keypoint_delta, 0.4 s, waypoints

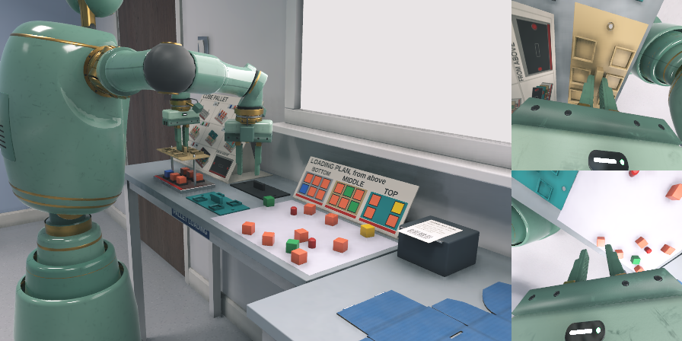R -16 289 1128, -1 100 1, 100 1 -10, 31. L -239 312 1527, 0 100 1, -83 0 -56, 11. Base. Camera 441, 0 25 97, 100 0 0

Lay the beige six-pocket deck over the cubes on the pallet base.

R500499500 L500537500510499507491499494 B500501500
